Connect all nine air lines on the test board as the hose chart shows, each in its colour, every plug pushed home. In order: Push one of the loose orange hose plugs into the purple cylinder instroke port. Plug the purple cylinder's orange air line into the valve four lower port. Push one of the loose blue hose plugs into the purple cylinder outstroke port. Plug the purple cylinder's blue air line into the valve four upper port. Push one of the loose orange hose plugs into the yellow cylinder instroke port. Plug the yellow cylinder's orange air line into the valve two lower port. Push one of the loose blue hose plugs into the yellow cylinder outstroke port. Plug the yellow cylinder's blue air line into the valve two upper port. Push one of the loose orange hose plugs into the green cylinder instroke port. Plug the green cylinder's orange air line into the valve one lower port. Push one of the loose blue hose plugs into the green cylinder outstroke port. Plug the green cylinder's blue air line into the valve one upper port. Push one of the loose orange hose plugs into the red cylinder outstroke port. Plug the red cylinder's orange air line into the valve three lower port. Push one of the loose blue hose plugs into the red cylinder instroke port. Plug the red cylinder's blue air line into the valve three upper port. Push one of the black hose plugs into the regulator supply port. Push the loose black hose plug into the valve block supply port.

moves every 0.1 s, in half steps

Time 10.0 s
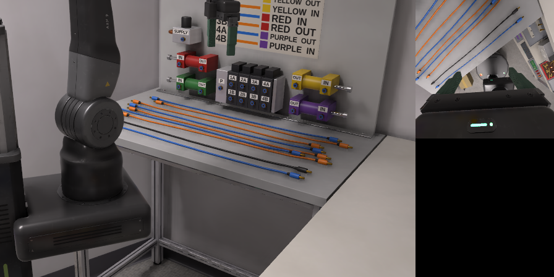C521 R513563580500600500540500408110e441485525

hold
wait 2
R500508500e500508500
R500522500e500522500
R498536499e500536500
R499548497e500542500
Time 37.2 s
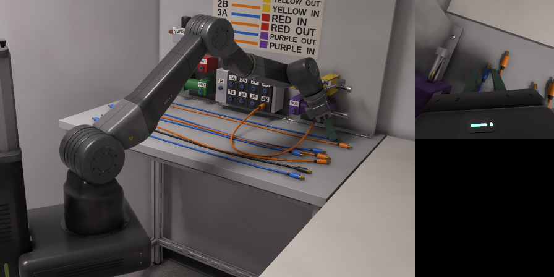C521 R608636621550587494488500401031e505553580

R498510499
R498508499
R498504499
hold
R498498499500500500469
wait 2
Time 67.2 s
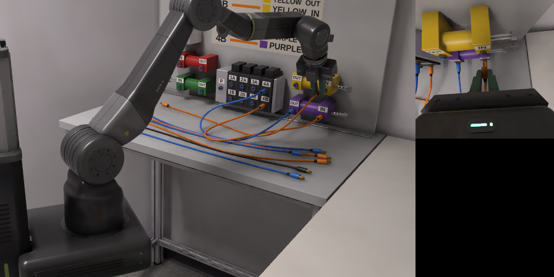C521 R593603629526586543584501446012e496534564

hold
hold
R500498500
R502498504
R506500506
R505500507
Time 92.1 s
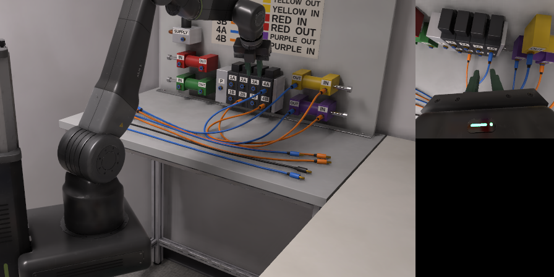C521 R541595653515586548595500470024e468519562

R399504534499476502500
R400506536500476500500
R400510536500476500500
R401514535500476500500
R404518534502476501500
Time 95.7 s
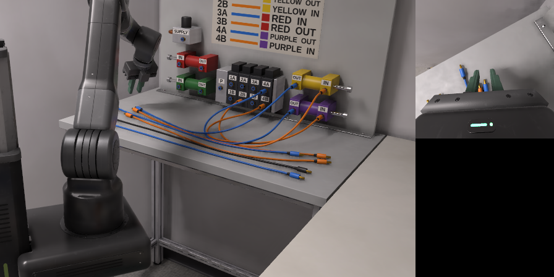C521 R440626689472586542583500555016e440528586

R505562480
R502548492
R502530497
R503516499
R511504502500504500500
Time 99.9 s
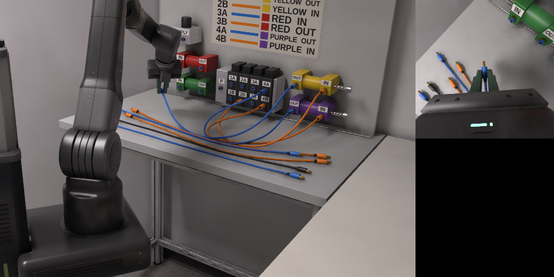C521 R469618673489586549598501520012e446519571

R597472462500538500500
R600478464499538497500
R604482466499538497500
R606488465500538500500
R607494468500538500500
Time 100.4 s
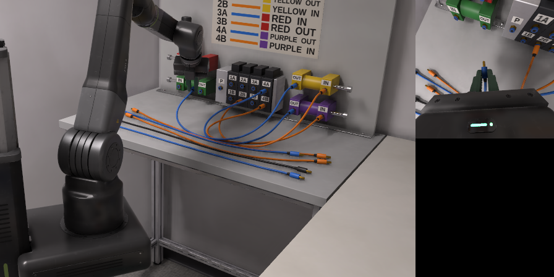C521 R497613664507586550599501484012e452517565

R605496471500538500500
R605498483499538497500
R604498496499538497500
R598498515500534500500
R584500531500528500500
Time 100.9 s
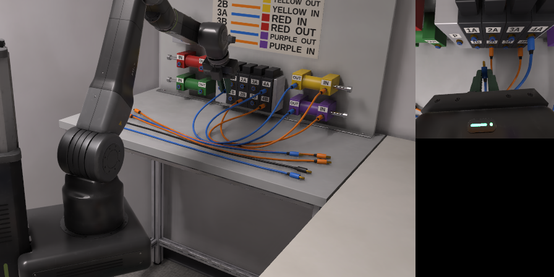C521 R524613664523587544588501452012e460521570

R558500532501518498500
R532496524501510498500
R512494512
R503496502
hold
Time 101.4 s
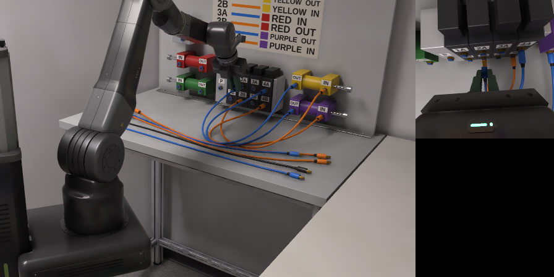C521 R531613669527587542584500446012e464525576

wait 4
R498498499
R501498503
R503496506
R504496509
R505496507
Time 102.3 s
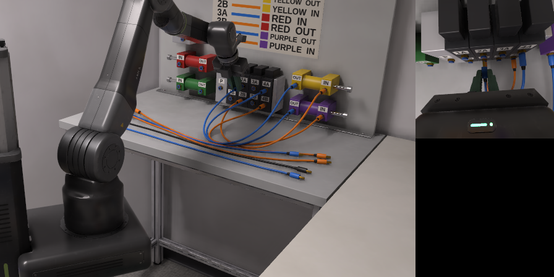C521 R532613670527587542584500446012e465526577

R503496506
R505496507
R505496507
R505498507
R506498510
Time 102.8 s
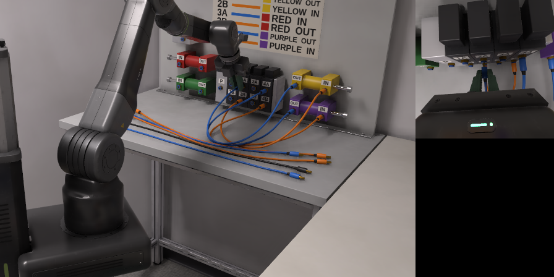C521 R533613673527587542584500446012e466527579

R506498510
R506496510
R506496513
R509496517
R510496515504500498500
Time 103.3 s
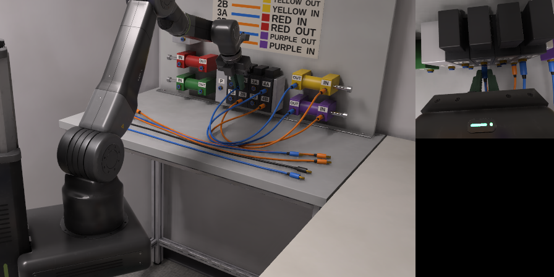C521 R534613675526587541584500446012e467529581

hold
hold
R502496504
R498496499504500498515
R497496498504500498512
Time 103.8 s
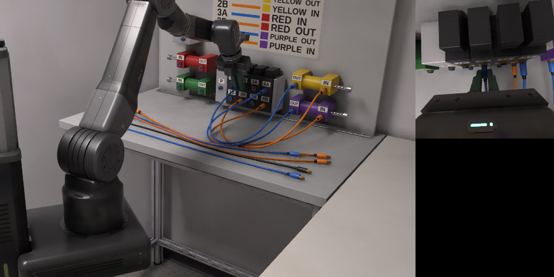C521 R534613675526587541584500446012e467529581

hold
hold
R499496497
hold
R499496495
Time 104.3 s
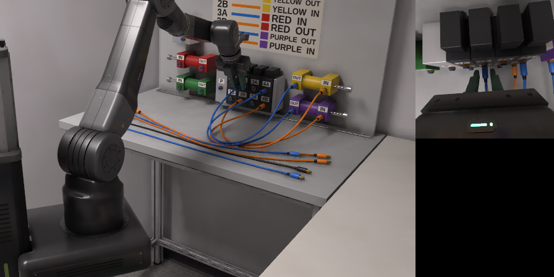C521 R534613675527587542584500446024e467529580

R493486491500498500500
R486472485500496500500
R469456475500488500500
R451446469500478500500
R433444468500468500500
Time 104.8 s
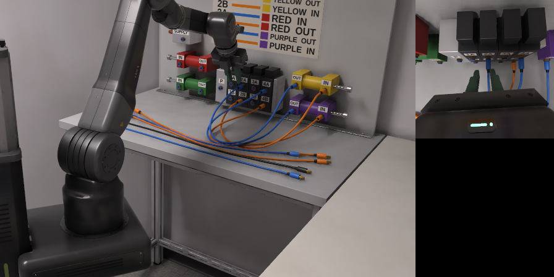C521 R528604670523586545589500454024e463523573

R420454470500464500500
R410466475500462500500
R405478479499462502500
R403486480499462502500
R401492484500462500500
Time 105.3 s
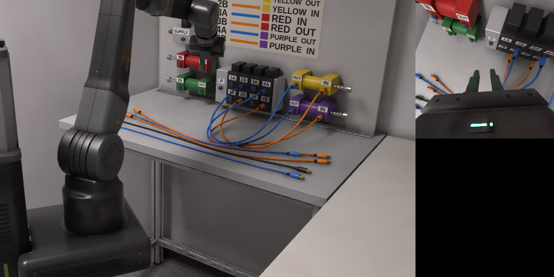C521 R504596664506587550599500487024e453515560

R399498487500462500500
R397504490499460502500
R398508491501460503500
R401512491502462501500
R403516492500462500500
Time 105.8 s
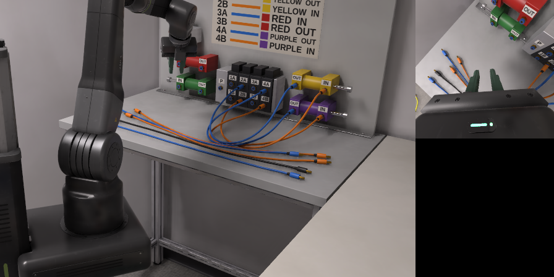C521 R476598662488586549597500523024e447512554

R402522493499462502500
R406530494499462502500
R409534493500462500500
R414540496500462500500
R423548497499462502500
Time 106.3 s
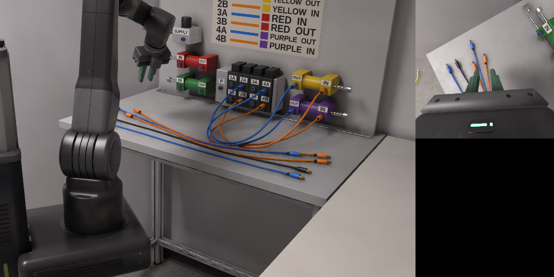C521 R451607661472587542583500556024e442513557

R437560500499464502500
R451564501502470501500
R468552502502480501500
R485534503500488500500
R495518501
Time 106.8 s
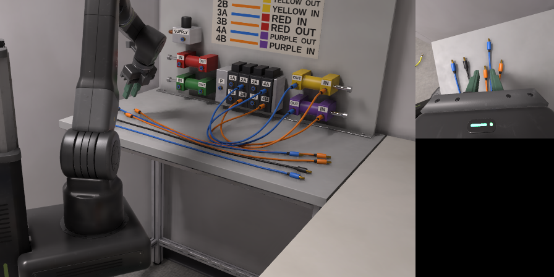C521 R439621661463587534567500574024e441517567

hold
hold
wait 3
R503498499
hold
hold
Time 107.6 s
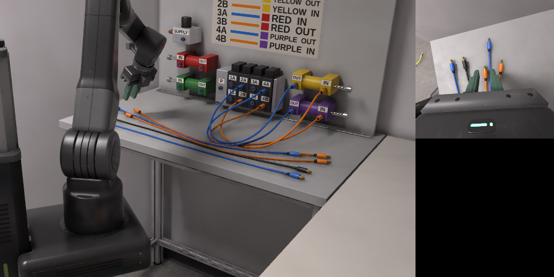C521 R439622662463587533567500574024e442517568

hold
R500516496
R499534495
R497550494
R495554493502502501500
R497546494
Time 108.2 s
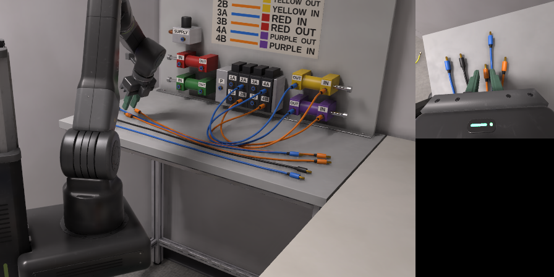C521 R439632661463586534567500574024e442519572

R498528496
R495512493
R491504488
R493502489
R499504495
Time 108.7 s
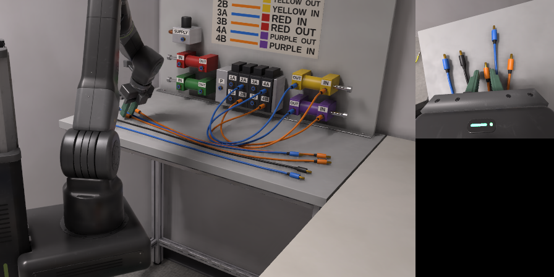C521 R437636659463586534567500574024e441520574

R501508498
R501508498
hold
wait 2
R501500498
R501502498500500500476
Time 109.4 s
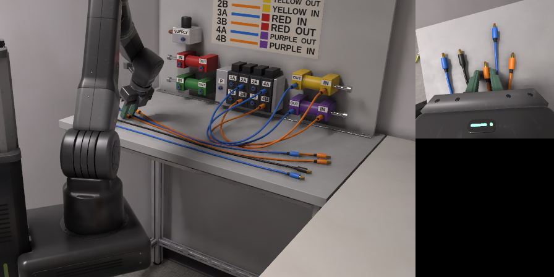C521 R437638659463586534567500574024e442521575

hold
R499500497
hold
hold
hold
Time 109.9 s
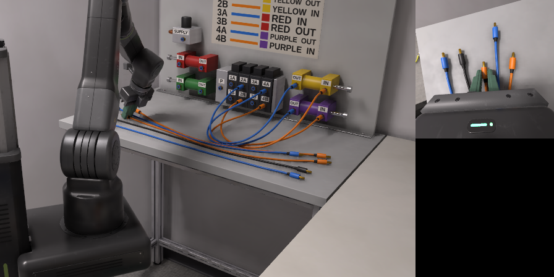C521 R437638659463586534567500574012e442521575

R500498500
R502488501500504500500
R503472502500508500500
R507454504500516500500
R511444509500524500500
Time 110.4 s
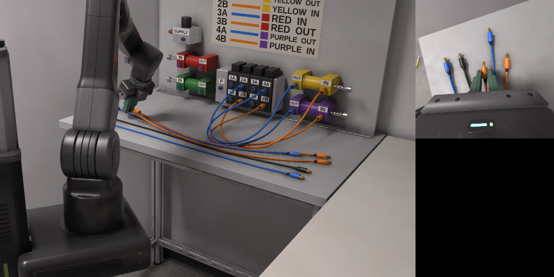C521 R438631660466586537574500567012e441519571

R518446520500530500500
R523456528500536500500
R526468534500538500500
R529476538501538498500
R532484540501538498500
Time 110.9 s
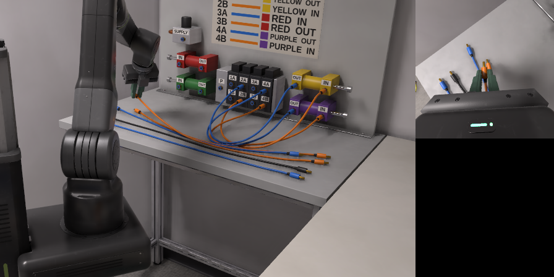C521 R445622669480587546592500539012e440517567

R534490541502536501500
R535496544502536501500
R536500545500538500500
R536502542500538500500
R536502542501538498500
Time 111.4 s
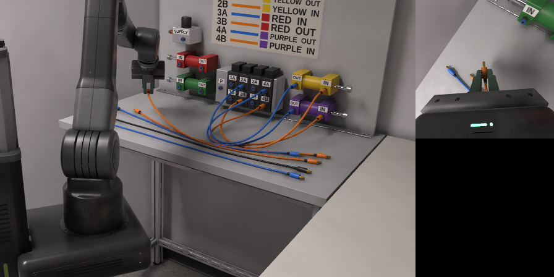C521 R455621681497587550600501505012e439520574

R536504542501538498500
R534504541501538498500
R536506542502538501500
R536508542502538501500
R536508542500538500500
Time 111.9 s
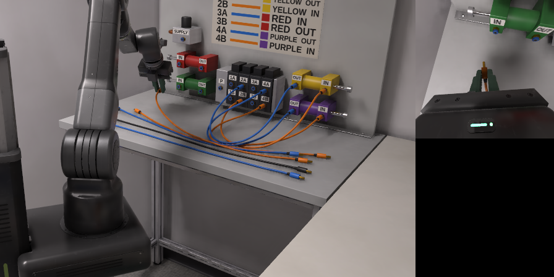C521 R464623693514587548595501470012e439527585

R531508542501536498500
R532506544501534498500
R532504544500530500500
R527502537500520500500
R518500525503510499500
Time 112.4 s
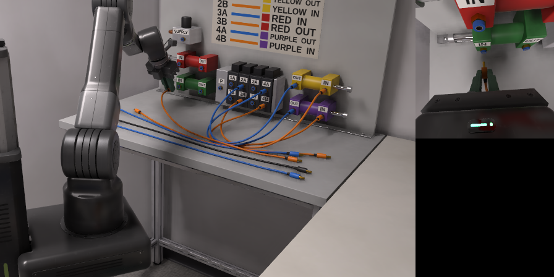C521 R472625705527587542585500447012e440536596

R510498511
R503498502500500500500
hold
hold
R499498497
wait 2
R498496496
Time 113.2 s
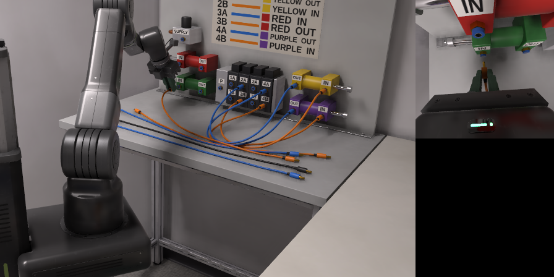C521 R473625705527587542584500446012e440538598

hold
R499498497
hold
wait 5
R502498501
R504498505
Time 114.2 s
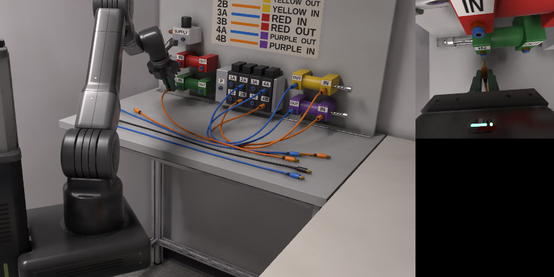C521 R473625706527586542584500446012e440538598

R505498507
R505498507
R506498506
R508496507
R507496509
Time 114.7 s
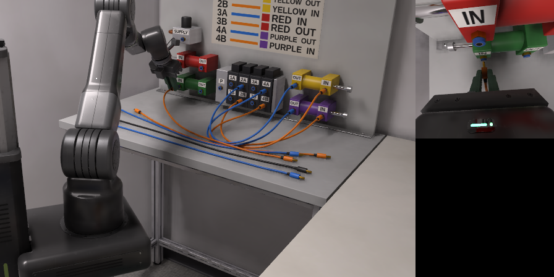C521 R475625708527587542584500446012e441540600

R505496507
R505498507
R507496509
R507496511
R507496511
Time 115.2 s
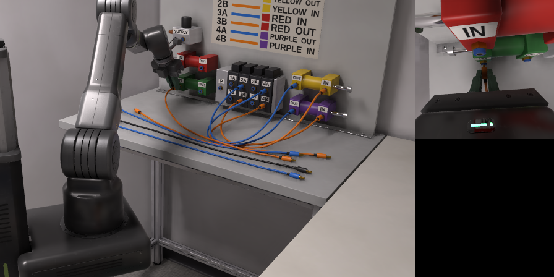C521 R476625710527587541584500446012e442542601

R509496512
R510496515
R509496512
hold
hold
R502496504
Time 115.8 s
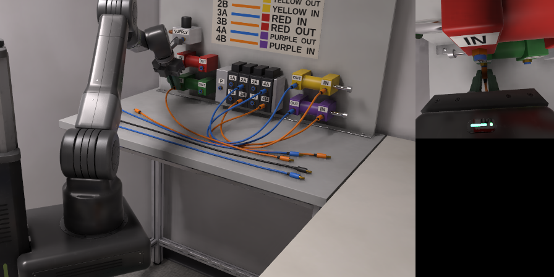C521 R477625711526587541584500446012e442543603

R500496500505500499515
R498496499504500498512
hold
hold
R501496498502500501500
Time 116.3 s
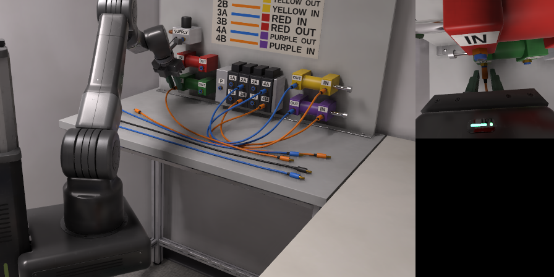C521 R477625711527586542584500446024e442542602

hold
R500496496
R497488489
R498476480500504500500
R504462458500510500500
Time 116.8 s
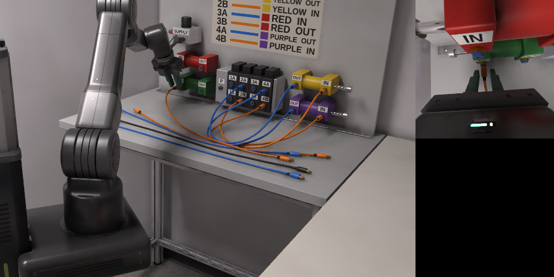C521 R477622709527586542584500445024e442540600

R513456438500514500500
R529458419500520500500
R540470408500526500500
R545480403500528500500
R547484405498528499500
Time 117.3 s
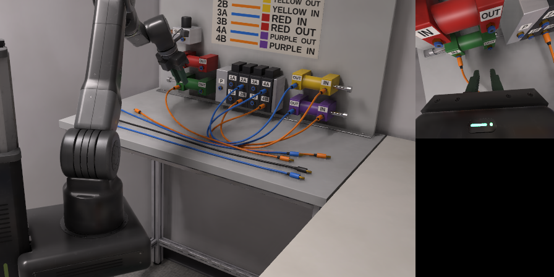C521 R485614688535586536571501430024e443527585

R553488406498528499500
R556492408500528500500
R556494408500528500500
R556492408498528499500
R556492408498528499500
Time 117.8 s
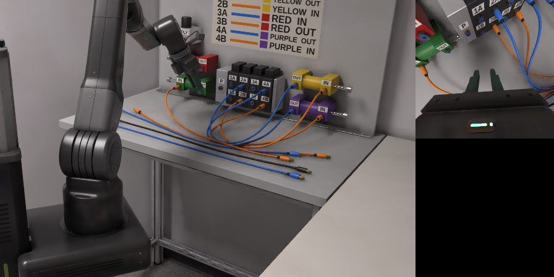C521 R500612663543586526551500414024e447519571

R556494408500528500500
R555496407500528500500
R554498409500528500500
R553498410500528500500
R553498410498528499500
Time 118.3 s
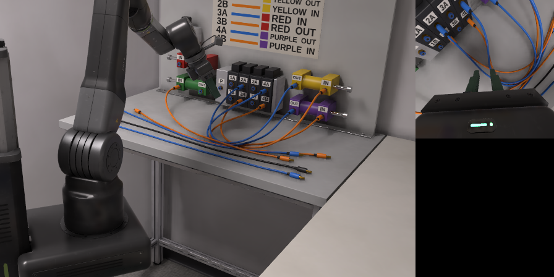C521 R515611639548586514526501404024e450515560

R554500411498528499500
R556504412500528500500
R561504413500528500500
R564504415500528500500
R564506415498528499500
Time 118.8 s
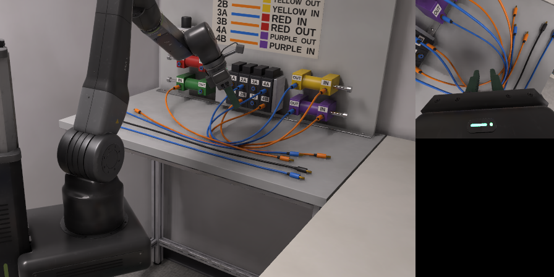C521 R531612616550587501501501400024e454513553

R564508415498528499500
R563510416500528500500
R562514418500528500500
R565516417498528499500
R568518419498528499500
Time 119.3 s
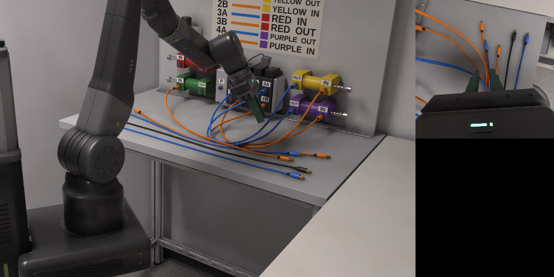C521 R548616593548587488474500403024e462514551

R564522426500526500500
R557526434500522500500
R542522453498514499500
R525516473499508497500
R512506488
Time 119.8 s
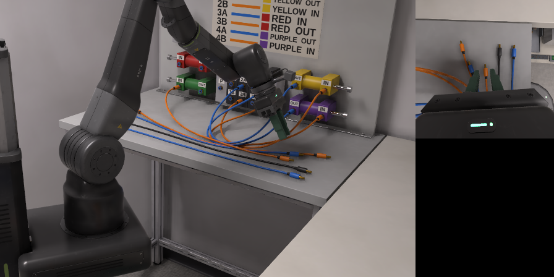C521 R562622578545587479458500409024e472517552

hold
R498500499500500500500
hold
R498502499
R497516498
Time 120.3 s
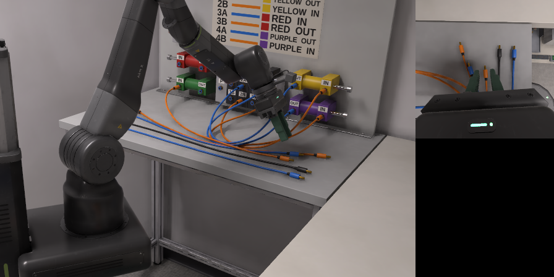C521 R563622578546586479458500409024e473517552

R497534498
R497548498500502500500
R498554496
R497546498
R497532498
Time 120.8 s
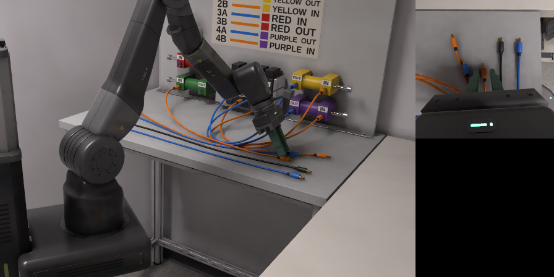C521 R562634578545587478457500410024e478521557

R498518499
R498510499
R498506499
R498504499
hold
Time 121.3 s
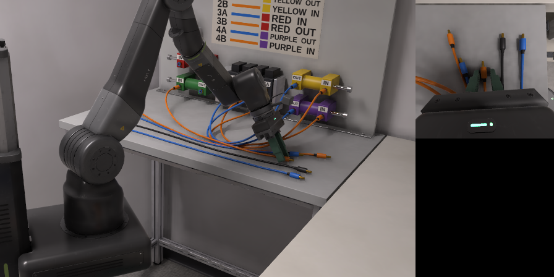C521 R562638578545586479457500410024e480522558

hold
R498498499500500500476
hold
hold
hold
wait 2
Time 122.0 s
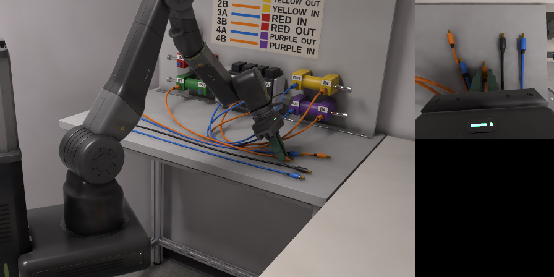C521 R562638578545587478457500410012e480522558

R498496499
R494484499500498500500
R489468498500496500500
R477450500500490500500
R460436502500484500500
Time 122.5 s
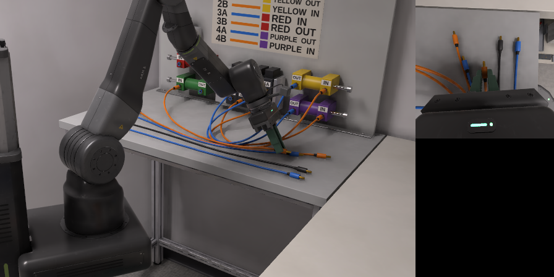C521 R558630578546586481462500407012e475519555

R435438504500478500500
R415450506500474500500
R404462506500472500500
R398474508502472501500
R397480514502472501500
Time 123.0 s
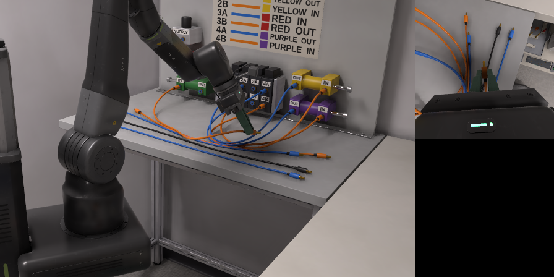C521 R534619580550586494486501401012e454510540

R398484524499474502500
R403486536499474502500
R412486548501472503500
R421486563501472503500
R431486578502472501500
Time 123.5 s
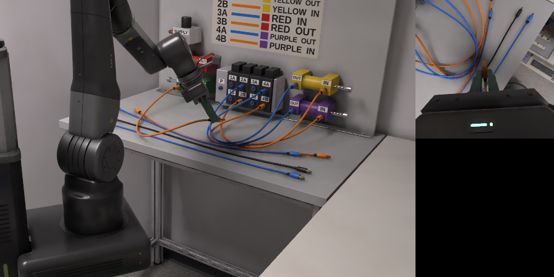C521 R510615593550586506512500401012e442507530

R446488589500472500500
R458488596499472502500
R471486601501472503500
R482484603502472501500
R495482604502472501500
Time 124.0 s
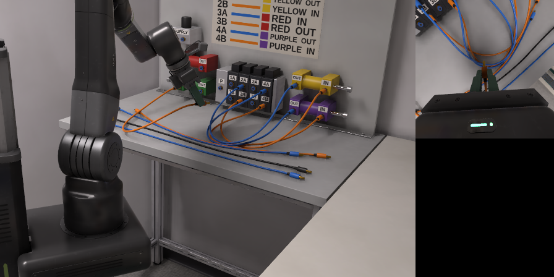C521 R501611619547586518537500407012e442508538

R504482604502472501500
R516482602502472501500
R525482600501472498500
R533482598501472498500
R538484597500472500500
